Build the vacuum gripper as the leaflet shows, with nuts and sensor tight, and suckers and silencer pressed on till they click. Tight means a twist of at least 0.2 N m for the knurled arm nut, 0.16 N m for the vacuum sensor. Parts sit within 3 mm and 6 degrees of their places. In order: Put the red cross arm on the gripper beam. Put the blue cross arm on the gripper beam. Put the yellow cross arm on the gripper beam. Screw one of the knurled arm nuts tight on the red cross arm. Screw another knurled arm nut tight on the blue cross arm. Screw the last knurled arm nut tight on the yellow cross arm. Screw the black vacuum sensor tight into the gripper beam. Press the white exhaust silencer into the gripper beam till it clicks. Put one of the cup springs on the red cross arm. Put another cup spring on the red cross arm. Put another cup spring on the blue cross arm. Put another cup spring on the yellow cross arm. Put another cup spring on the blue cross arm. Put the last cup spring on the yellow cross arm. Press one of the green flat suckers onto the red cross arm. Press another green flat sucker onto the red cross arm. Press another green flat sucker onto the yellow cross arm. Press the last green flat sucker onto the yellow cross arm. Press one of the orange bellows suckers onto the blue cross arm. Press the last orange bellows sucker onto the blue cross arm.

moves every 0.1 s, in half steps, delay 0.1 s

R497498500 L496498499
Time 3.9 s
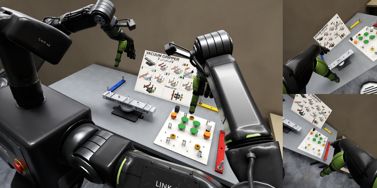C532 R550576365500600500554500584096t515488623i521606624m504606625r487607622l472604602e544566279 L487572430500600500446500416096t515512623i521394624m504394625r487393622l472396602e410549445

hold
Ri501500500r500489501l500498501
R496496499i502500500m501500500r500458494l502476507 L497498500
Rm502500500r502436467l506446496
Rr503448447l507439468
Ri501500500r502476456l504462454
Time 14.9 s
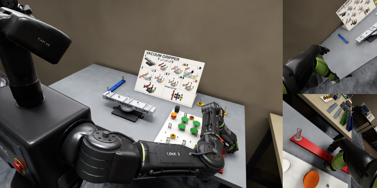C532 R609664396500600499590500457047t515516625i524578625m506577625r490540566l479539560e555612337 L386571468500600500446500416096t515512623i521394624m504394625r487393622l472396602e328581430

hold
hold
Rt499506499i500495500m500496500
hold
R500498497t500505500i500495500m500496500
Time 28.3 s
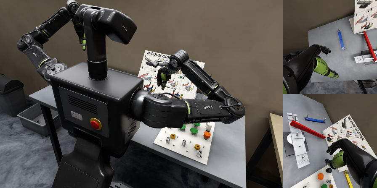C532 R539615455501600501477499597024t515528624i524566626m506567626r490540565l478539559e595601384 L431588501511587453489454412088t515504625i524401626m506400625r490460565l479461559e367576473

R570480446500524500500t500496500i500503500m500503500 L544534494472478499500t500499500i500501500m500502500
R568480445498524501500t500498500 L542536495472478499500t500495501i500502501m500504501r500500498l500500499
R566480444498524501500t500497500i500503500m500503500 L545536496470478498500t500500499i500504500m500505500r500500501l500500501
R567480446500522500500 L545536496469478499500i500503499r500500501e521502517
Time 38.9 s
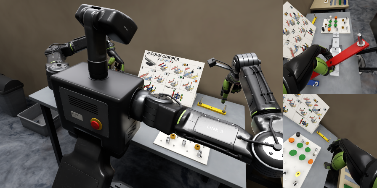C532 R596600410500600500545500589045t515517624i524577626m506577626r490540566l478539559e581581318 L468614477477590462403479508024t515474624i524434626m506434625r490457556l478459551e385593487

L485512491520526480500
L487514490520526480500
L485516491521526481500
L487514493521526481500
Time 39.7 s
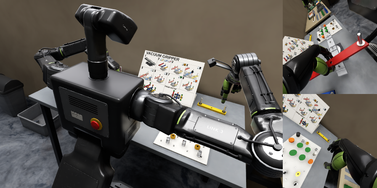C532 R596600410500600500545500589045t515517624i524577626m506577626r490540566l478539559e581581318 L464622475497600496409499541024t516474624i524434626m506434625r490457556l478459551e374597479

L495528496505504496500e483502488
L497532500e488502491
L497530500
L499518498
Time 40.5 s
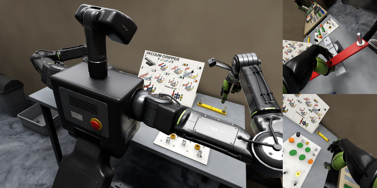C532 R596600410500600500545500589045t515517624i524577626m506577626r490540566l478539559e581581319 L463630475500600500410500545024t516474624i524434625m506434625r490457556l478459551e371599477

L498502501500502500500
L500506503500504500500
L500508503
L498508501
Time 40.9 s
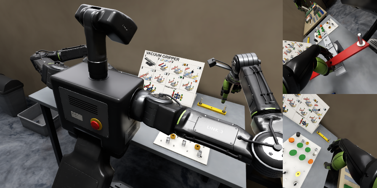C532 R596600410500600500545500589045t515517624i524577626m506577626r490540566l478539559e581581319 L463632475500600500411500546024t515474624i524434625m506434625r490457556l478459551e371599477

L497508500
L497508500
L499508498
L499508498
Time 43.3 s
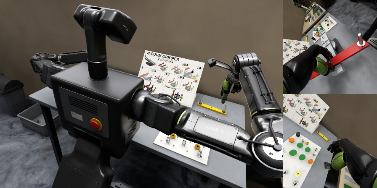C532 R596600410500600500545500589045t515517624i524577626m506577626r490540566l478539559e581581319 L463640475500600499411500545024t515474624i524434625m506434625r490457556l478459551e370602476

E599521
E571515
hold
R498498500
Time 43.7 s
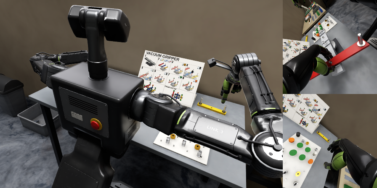C532 R596600410500600500545500589045t515517624i524577626m506577626r490540566l478539559e581581319 L463640475500600499411500545024t515474624i524434625m506434625r490457556l478459551e370602476

hold
hold
hold
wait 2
L498498500500498500500t501481495i499510497m500509497
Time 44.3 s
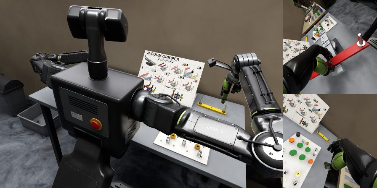C532 R596600410500600500545500589045t515517624i524577626m506577626r490540566l478539559e581581319 L463640475500600499411500545024t515474624i524434625m506434625r490457556l478459551e370602476

L498498500500496500500t501482495
Lt501483495i499509497m500508497
L498500500t501487497i499507498m499506498
Lt500496499i499502499m500502499
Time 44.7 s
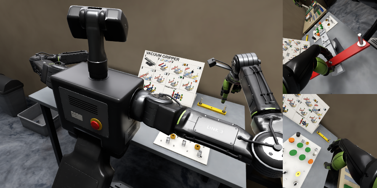C532 R596600410500600500545500589045t515517624i524577626m506577626r490540566l478539559e581581319 L463640475500600499410500544025t515474624i524435625m507434625r490457556l478459551e370602476

Lt500501500i500499500m500499500
Lt500503500i500497500m500497500
Lt500504500i500495500m500494500
Lt500505500i500493500m500492500r500502504l500500503
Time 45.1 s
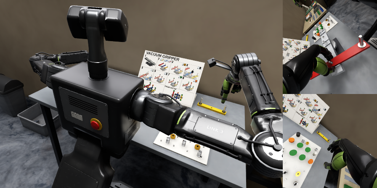C532 R596600410500600500545500589045t515517624i524577626m506577626r490540566l478539559e581581319 L463640475500600499410500544031t515477625i524432625m507432625r490457556l478459551e370601476

Lt500503500m500493500r500501504l500501503
Lt500501500i500497500m500497500r500502507l501502506
Lt500502500i500498500m500498500l500501503
Lm500499500r500500504l500500503
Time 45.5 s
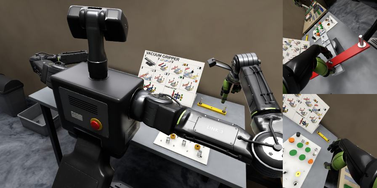C532 R596600410500600500545500589045t515517624i524577626m506577626r490540566l478539559e581581319 L463640475500600499410500544040t515480625i524426625m507425625r490459562l478460556e370602476

Lr500500502l500500502
L500498500r500500502
L500494500
L498474500r500500502l501500501
L498452504
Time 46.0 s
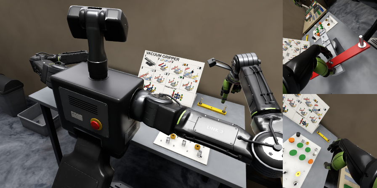C532 R596600410500600500545500589045t515517624i524577626m506577626r490540566l478539559e581581319 L463639475500600499410500544042t515482625i524425625m507424625r490459565l478460558e370601476

L500442528
L500444554i500499500l500501501
L501454576r500501500
L500468590t500501500i500498500m500499500e528492522
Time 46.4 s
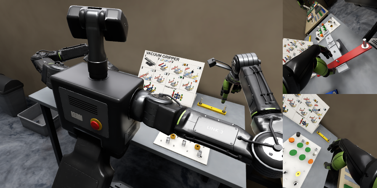C532 R596600410500600500545500589045t515517624i524577626m506577626r490540566l478539559e581581319 L463627483500600499410500544042t515482625i524425625m507424625r490459566l479461559e374599480

L500484598
L501498598
L500516596
L500532592
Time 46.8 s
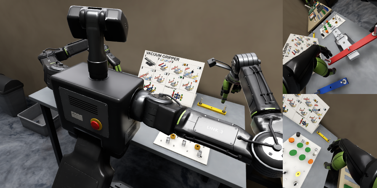C532 R596600410500600500545500589045t515517624i524577626m506577626r490540566l478539559e581581319 L464625504500600499410501544044t515483625i524423625m507423625r490460566l479461560e382599485

L500548584
L499560576t500501500
L499568572
L499572570
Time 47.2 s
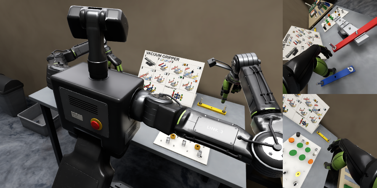C532 R596600410500600500545500589045t515517624i524577626m506577626r490540566l478539559e581581319 L464636522500600498410501544045t515483625i524423625m507423625r490460566l479461560e391604488

L500572564e545516513
L500568556e545512513
L501552540
L499538520
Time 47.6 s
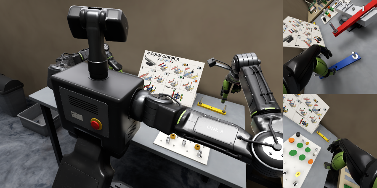C532 R596600411500600500545500589045t515517624i524577626m506577626r490540566l478539559e581581319 L464651536500600498410501544045t515483625i524423625m507423625r490460566l479461560e401607491

L498518506
L498504500
hold
hold
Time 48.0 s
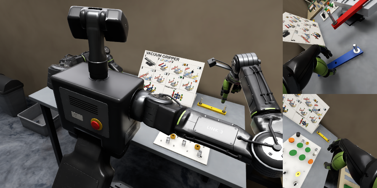C532 R596600410500600500545500589045t515517624i524577626m506577626r490540566l478539559e581581319 L464655538500600499410500544045t515483625i524423625m507423625r490460566l479461560e402608491

L500516494
L499532490500502500500
L497538492
L498532496
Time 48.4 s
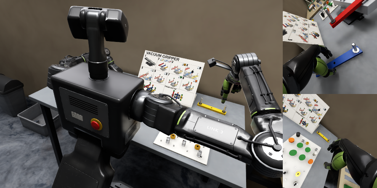C532 R596600410500600500545500589045t515517624i524577626m506577626r490540566l478539559e581581319 L465660536500600499410500545045t515483625i524423625m507423625r490460566l479461560e402611490

L498522498
hold
L500500498
Lt500495500i500505500m500505500
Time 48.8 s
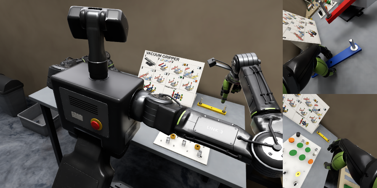C532 R596600410500600500545500589045t515517624i524577626m506577626r490540566l478539559e581581319 L465664536500600499410500545045t515483625i524423625m507423625r490460566l479461560e402612490

hold
Lt500499500i499500500m499500500
Lt500493499i499502500m499502500r500500499l500499499
Lt500495500i500504500m500505500r500499500l500499500
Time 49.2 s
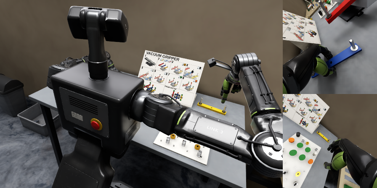C532 R596600410500600500545500589045t515517624i524577626m506577626r490540566l478539559e581581319 L465664536500600499410500545039t515480625i524426625m506426625r490460566l479461560e402612490

Li500504500m500505500
Lt500497500i500504500m500505500
Lt500502500i500504500m500505500
Lt500502500i500504500
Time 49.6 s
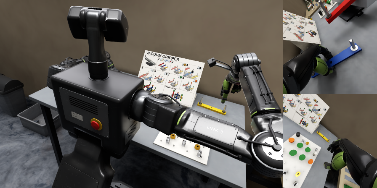C532 R596600410500600500545500589045t515517624i524577626m506577626r490540566l478539559e581581319 L465664536500600499410500545029t515475625i523431625m506432625r490459566l478460560e402612490

Li500504500m500499500
Li500505500m500499500
Lt500498500i501500500m500501500
Lt501490498i500503499m500506498r500500499l501500499
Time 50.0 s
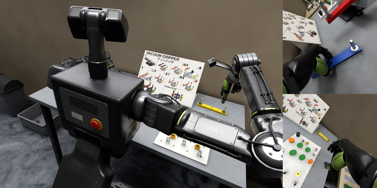C532 R596600410500600500545500589045t515517624i524577626m506577626r490540566l478539559e581581319 L465664536500600499410500545029t515478625i524435626m506433626r490459566l478460560e402612490

Lt501482496i499507498m500509497r500500497l501500497
Lt502477494i498510497m500510496
Lt502479494i498510497r500500497 E498500
Lt502478494i498511497m499511496r500500497l500500498 E481499
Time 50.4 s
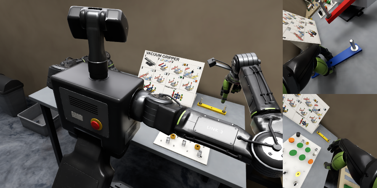C532 R596600410500600500545500589045t515517624i524577626m506577626r490540566l478539559e581581319 L465664536500600499410500545025t515475624i524435625m507435625r490459563l479460557e402612490

Ll500500498 E451498
Lr500500497l500500498 E418496
L498498500r500500497l500499498 E396495
E392495
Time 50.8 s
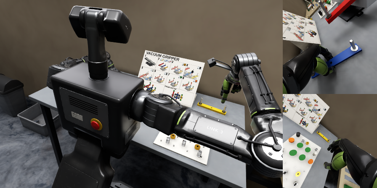C532 R596600410500600500545500589045t515517624i524577626m506577626r490540566l478539559e581581319 L465664536500600499411500545024t515475624i523435625m506435625r490459560l479460554e402612490

Lr500499497l500499498 E409496
E442498
hold
Lr499499499l500499498
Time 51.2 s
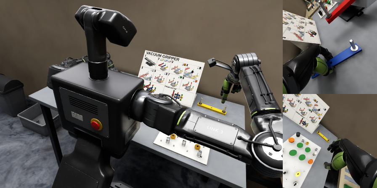C532 R596600410500600500545500589045t515517624i524577626m506577626r490540566l478539559e581581319 L465664536500600499411500545024t515475624i523435625m506435625r490459557l478459552e402612490

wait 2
Lr500499499
hold
L499494498
L499470496
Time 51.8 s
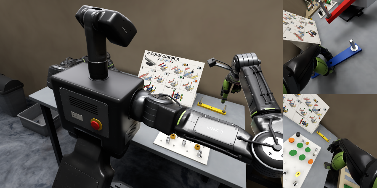C532 R596600410500600500545500589045t515517624i524577626m506577626r490540566l478539559e582581319 L465664536500600499411500545024t515475624i523435625m506435625r490457556l478458551e402612490

L501438492
L505412478
L512398460e472462500
L516398446e470462498
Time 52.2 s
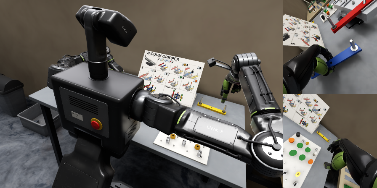C532 R596600411500600500545500589045t515517624i524577626m506577626r490540566l478539559e581581319 L466648532500600500410500545024t515475624i523435625m506435625r490457556l478458551e398606490

L518404439e475468497
L520410435e479472496
L522412431
L526420423
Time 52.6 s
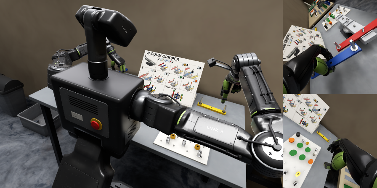C532 R596600410500600500545500589045t515517624i524577626m506577626r490540566l478539559e581581319 L471628518500600500410500545024t515475624i523435625m506435625r490457556l478458551e393600490

L529436415
L534460404
L536480397
L534496396
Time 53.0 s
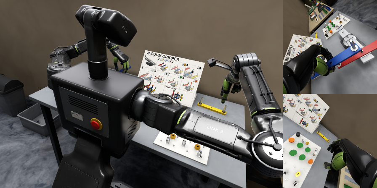C532 R596600410500600500545500589045t515517624i524577626m506577626r490540566l478539559e581581319 L478619498499600500410500545024t515475624i523435625m506435625r490457556l478458551e392597490

L536504397e508500504
L536510397e512500506
L534512399e519502508
L530516407
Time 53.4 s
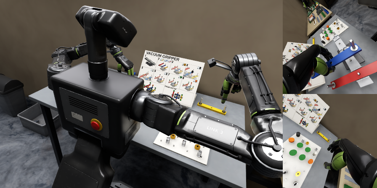C532 R596600410500600500545500589045t515517624i524577626m506577626r490540566l478539559e582581319 L486621476499600500410500545024t515475624i523435625m506435625r490457556l478458551e395598491

L526518418
L518518439t501478493
L512518460
L504524479
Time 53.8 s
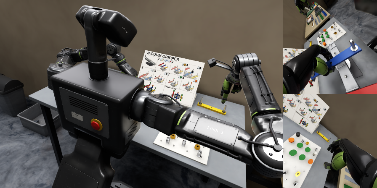C532 R597600410500600500545500589045t515517624i524577626m506577626r490540566l478539559e582581319 L491626462499600500410500545024t515475624i523435625m506435625r490457556l478458551e401599492

L498528491
L496516498
L497502500
hold
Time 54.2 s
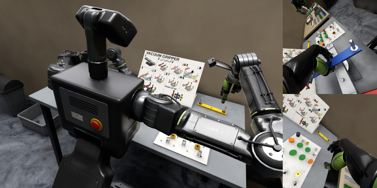C532 R596600410500600500545500589045t515517624i524577626m506577626r490540566l478539559e582581319 L491630461500600499410500545024t515475624i523435625m506435625r490457556l478458551e400602492

hold
L497498500
L497502500
L497506500
L499508498
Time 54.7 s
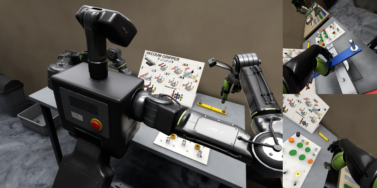C532 R597600410500600500545500589045t515517624i524577626m506577626r490540566l478539559e582581319 L491631461500600499410500545024t515475624i523435625m506435625r490457556l478458551e400602492

L499510498
L499510498
L497508500
L497508500
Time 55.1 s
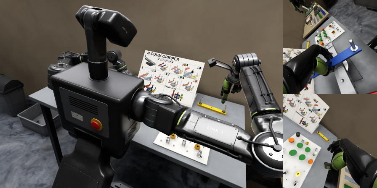C532 R597600410500600500545500589045t515517624i524577626m506577626r490540566l478539559e582581319 L491634461500600499410500545024t515475624i523435625m506435625r490457556l478458551e400604492

L497508500
L497508500
L497508500
L497508500
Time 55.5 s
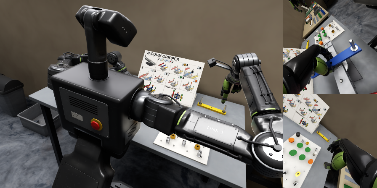C532 R597600410500600500545500589045t515517624i524577626m506577626r490540566l478539559e582581319 L491636461500600499410500545024t515475624i523435625m506435625r490457556l478458551e400605491

L497508500
L497508500
L497508500
L497508500
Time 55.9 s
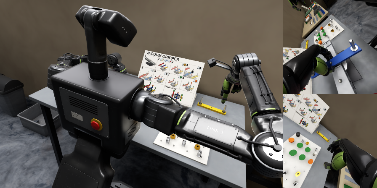C532 R597600410500600500545500589045t515517624i524577626m506577626r490540566l478539559e582581319 L491639461500600499411500545024t515475624i523435625m506435625r490457556l478458551e399606491

L497508500
L497504500
hold
hold
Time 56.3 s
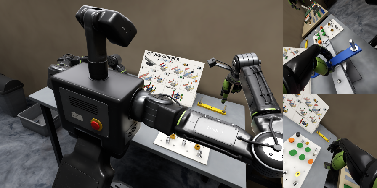C532 R597600410500600500545500589045t515517624i524577626m506577626r490540566l478539559e582581319 L491640461500600499410500545024t515475624i523435625m506435625r490457556l478458551e399607491

R506514521 L497500500t500489497i500505498m500505498
R518532545500502500500 Lt499500500i500501500m500501500
R527548566 Lt500502500i500498500m500498500
R531556577500504500500 Lt500503500i500495500m500495500
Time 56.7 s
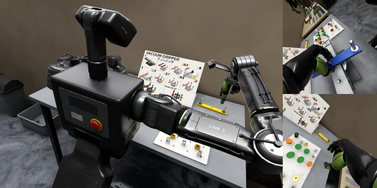C532 R600606419500600500545500589045t515517624i524577626m506577626r490540566l478539559e586584325 L491640461500600499410500545027t514477625i523435625m506435625r490457556l478458551e399607491

R532560582 Lt501507500i500489500m500489500r500501502l500501501
R531558583500504497500 L497494500t501505500m500488500r500503503l501503503
R531556583500504497500 L494470499m500492500r500502506l500501504
R529558584502504499500 L490446503m500499500r500501504l500501503
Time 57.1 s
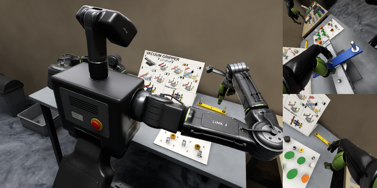C532 R608619437500600499548501588045t515517624i524577626m506577626r490540566l478539559e594592342 L491638461500600499411500545043t515482624i523425625m506423625r490460559l478460553e399606491

R531560583502504499500 L475440510500492500500t500499500l500501506
R532560582e511538578 L460446517500482500500r500500502
R532558582500504497500e507532579 L448456524500472500500r500500502
R532556582e501536581 L440466527500466500500r500500502
